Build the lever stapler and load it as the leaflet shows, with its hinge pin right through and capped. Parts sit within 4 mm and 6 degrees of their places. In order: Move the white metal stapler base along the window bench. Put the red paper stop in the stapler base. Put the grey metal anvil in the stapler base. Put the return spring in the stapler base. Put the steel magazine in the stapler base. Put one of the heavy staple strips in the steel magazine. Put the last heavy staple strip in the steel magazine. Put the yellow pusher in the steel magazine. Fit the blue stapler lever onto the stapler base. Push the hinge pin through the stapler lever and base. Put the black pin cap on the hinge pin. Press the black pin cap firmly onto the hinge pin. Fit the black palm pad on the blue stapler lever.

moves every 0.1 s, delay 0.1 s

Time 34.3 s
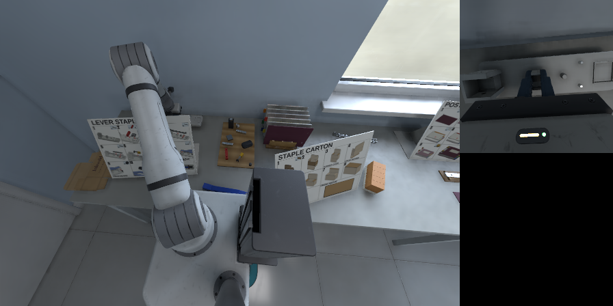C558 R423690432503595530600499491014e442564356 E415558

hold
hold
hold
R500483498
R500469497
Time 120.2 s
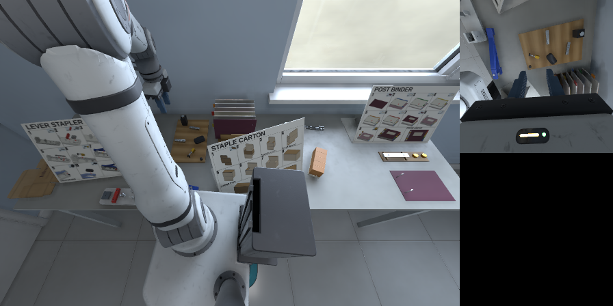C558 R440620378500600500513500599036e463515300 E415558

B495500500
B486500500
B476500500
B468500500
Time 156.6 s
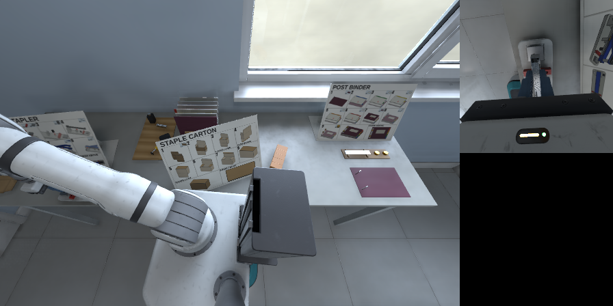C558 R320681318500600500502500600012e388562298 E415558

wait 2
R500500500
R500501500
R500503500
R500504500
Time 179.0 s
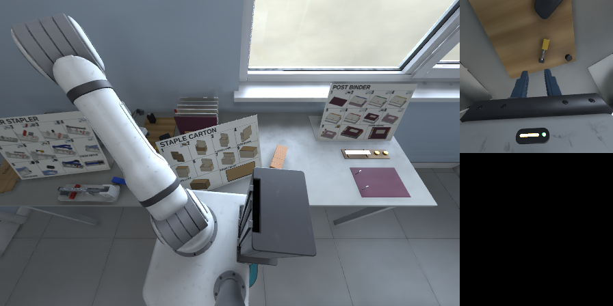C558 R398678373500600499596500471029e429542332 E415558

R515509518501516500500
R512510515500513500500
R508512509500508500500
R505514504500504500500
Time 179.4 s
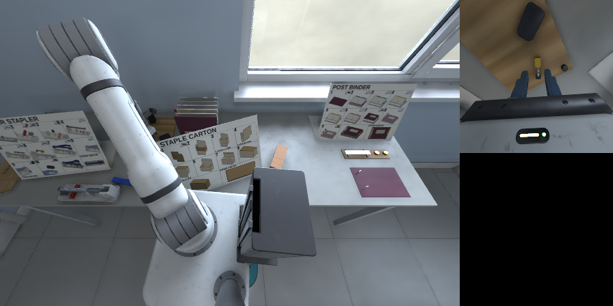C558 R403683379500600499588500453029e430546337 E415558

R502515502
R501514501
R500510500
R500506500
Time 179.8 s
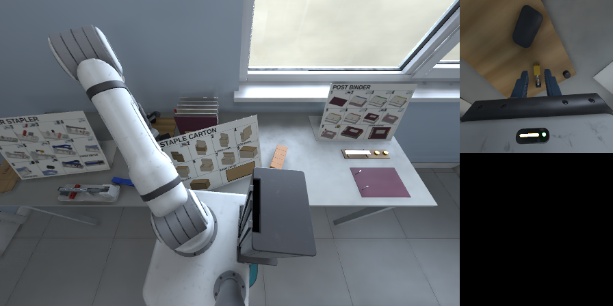C558 R404689380500600499588500452029e429550340 E415558

R500503500
hold
hold
hold
R500501500500500500503
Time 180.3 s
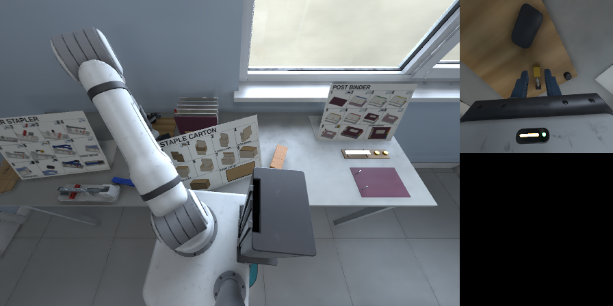C558 R404690380500600499588500452029e429551341 E415558

R500504500500500500496
R499507500500500500496
R499509500
R500508500500500500496
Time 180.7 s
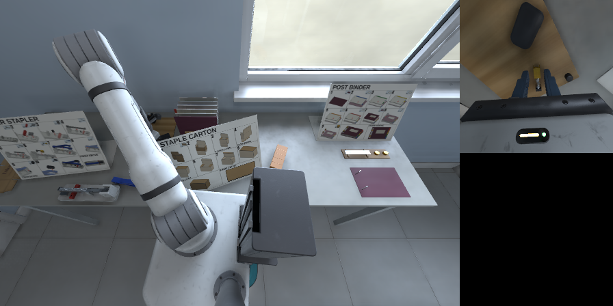C558 R404692380500600499588500452027e428553342 E415558

R500505500
hold
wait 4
R500500500500500500495
hold
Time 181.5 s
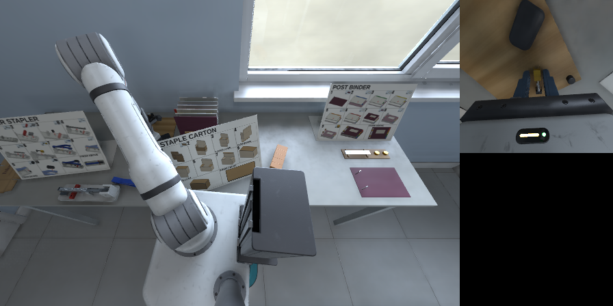C558 R404694380500600499588500452023e428553342 E415558

hold
R501500500500500500495
hold
R500500500500500500495
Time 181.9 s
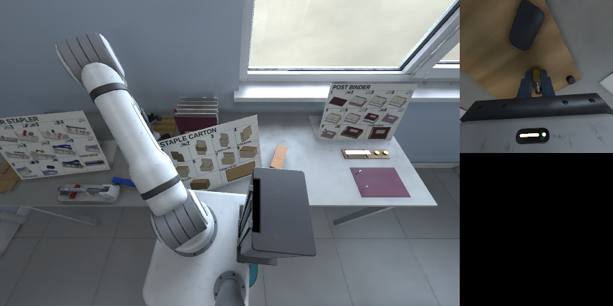C558 R404694380500600499588500452015e428554342 E415558

hold
R500500500500500500496
hold
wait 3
R500493500
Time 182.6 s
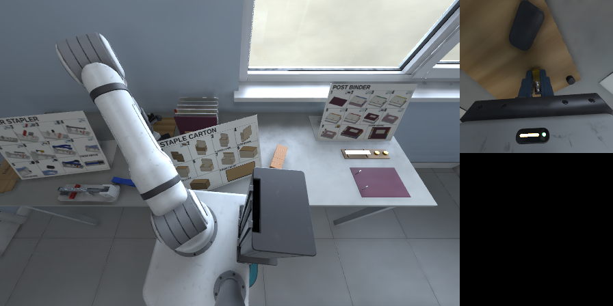C558 R404694380500600499588500452012e428554342 E415558

R500486500
R498478498500498500500
R495475494500495500500
R491479489500490500500
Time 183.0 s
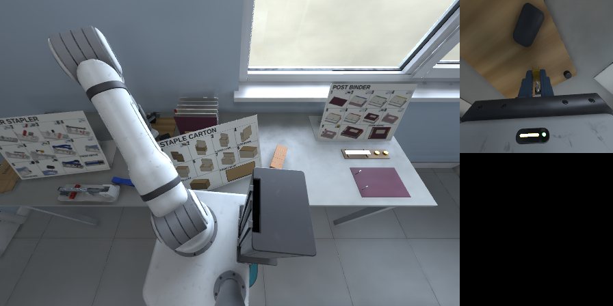C558 R403686379500600499589500455012e429548338 E415558

R488485485500486500500
R486490483500484500500
R484491482500483500500
R483491482500482500500
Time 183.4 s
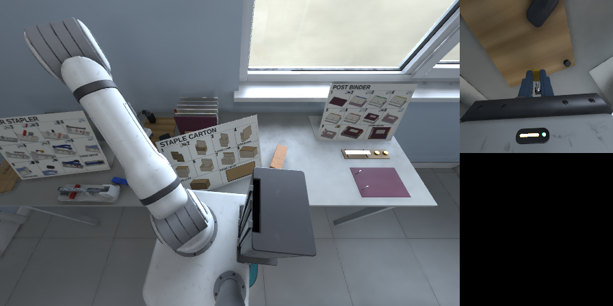C558 R397680372500600500597500477012e427543332 E415558

R482490483500482500500
R482489483500482500500
R483490482500482500500
R484492483500482500500
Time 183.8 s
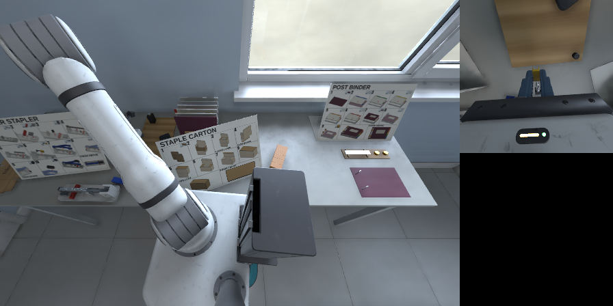C558 R388676364500600500600500507012e424540326 E415558

R484493485499482500500
R485496486499482500500
R486498487500482500500
R487499486500482500500
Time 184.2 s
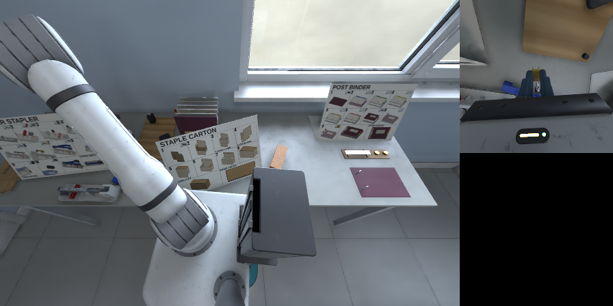C558 R383674358500600500595500531012e421539321 E415558

R487498486500482500500
R486497485500482501500
R486497486500482501500
R487497486500482500500
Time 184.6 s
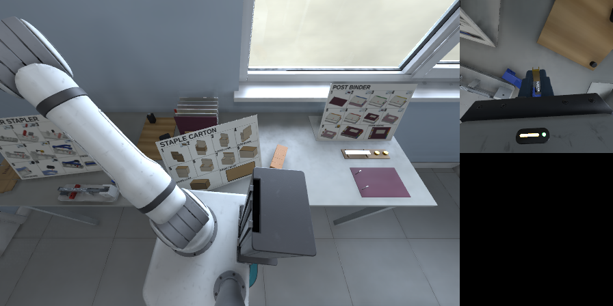C558 R377673352500600500583500555012e418539317 E415558

R487496487500482500500
R486496487500482500500
R486496486499482500500
R487497486499483500500
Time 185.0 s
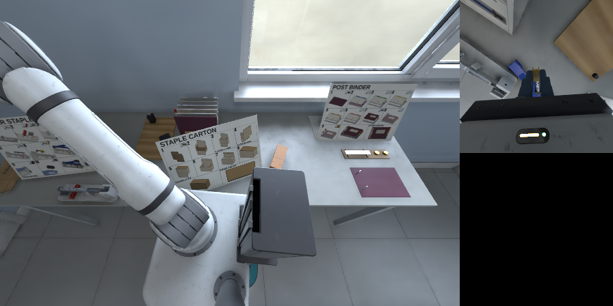C558 R371672346500600500565500576012e416538314 E415558

R486497486500483500500
R486497486500482500500
R485498485500482500500
R484499483500482499500
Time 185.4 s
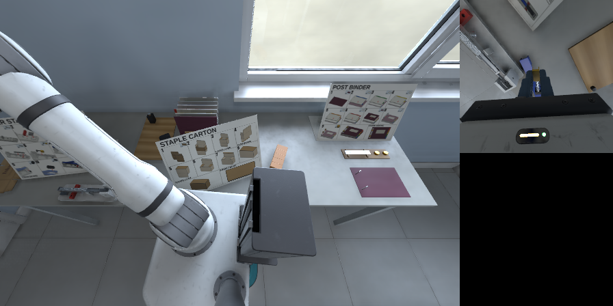C558 R365671340500600500543500590012e413539310 E415558

R481500480499483498500
R477502474499484496500
R476506470499484494500
R475506470499485493500
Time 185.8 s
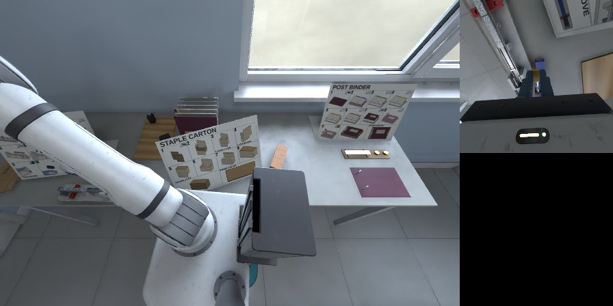C558 R355672330506600500519499598012e406542304 E415558

R476506473499486494500
R482509479499490496500
R488512484499494498500
R493512490499497499500
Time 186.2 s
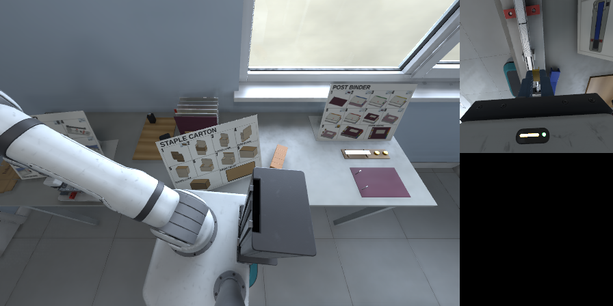C558 R347676319514599500503500600012e398548299 E415558

R495511494
R498509497
R499506498
R500503499
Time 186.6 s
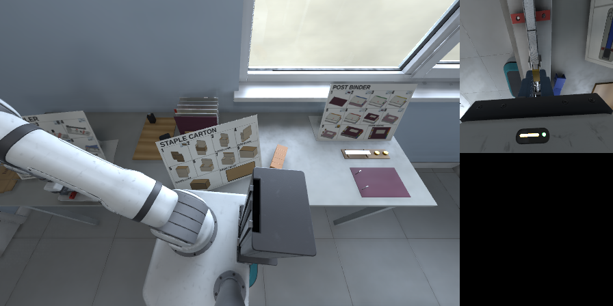C558 R346680318514599500502500600012e396551299 E415558

hold
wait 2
R501501500
R501502500
R501502500
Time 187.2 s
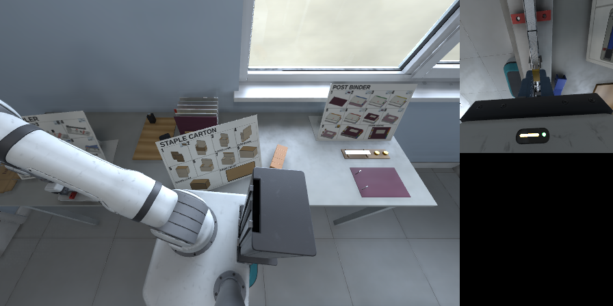C558 R346680318514599500502500600012e395552299 E415558

R501502500
R501503499
R501503499
R500502500
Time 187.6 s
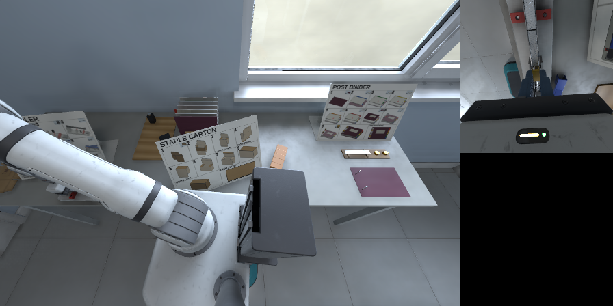C558 R346682318514599500502500600012e395552299 E415558

R500502500
R501501500
hold
hold
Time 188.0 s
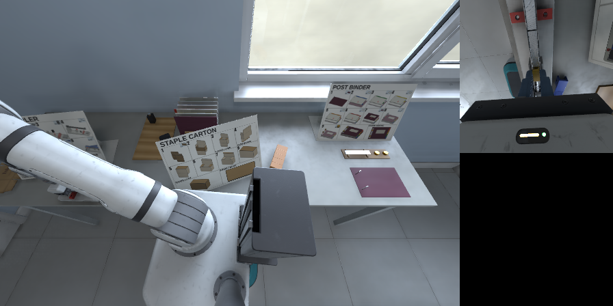C558 R346682318514599500502500600012e395552299 E415558

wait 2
R499500500
R498499500
R498499500
R498499500
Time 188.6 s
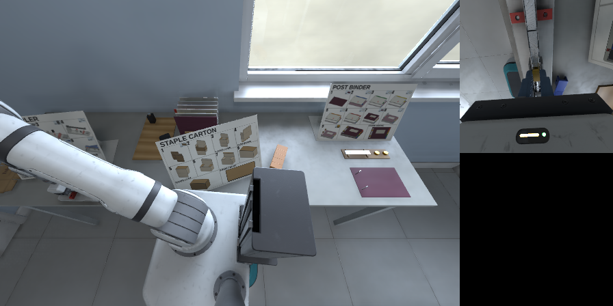C558 R346682318514599500502500600012e395553299 E415558

R498500500
hold
hold
hold
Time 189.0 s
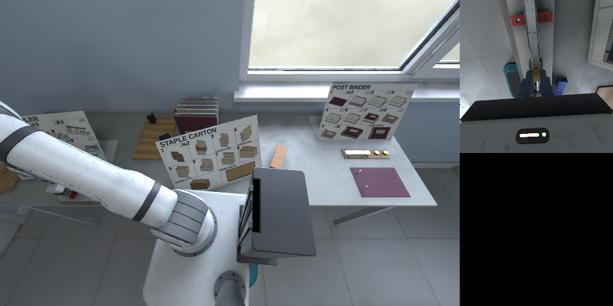C558 R345682318514599500502500600012e394553299 E415558

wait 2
R500501500500500501500
R500501500500500502500
R501501500500500503500
R501501500500500503500
R501500500500500503500
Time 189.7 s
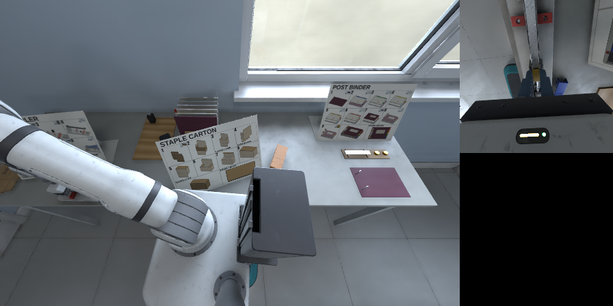C558 R345683318510599500502500600012e395552299 E415558

R500500500500500503500
hold
hold
hold
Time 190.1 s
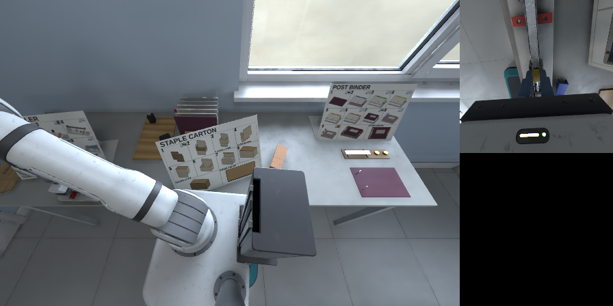C558 R345683318507600500502500600012e396551299 E415558

R500500500500500501500
R500501500500500502500
R500501500500500502500
R501501500500500503500
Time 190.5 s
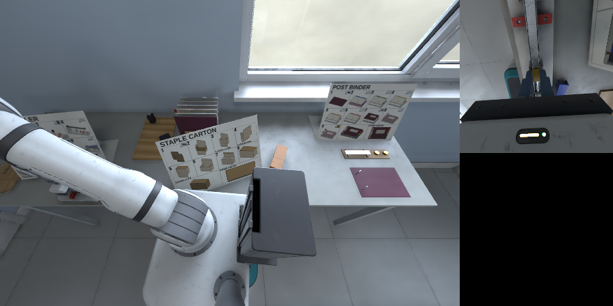C558 R345683318505600500502500600012e396551299 E415558

R501501501501500503500
R501501501501500503500
R500501500500500503500
R500501500
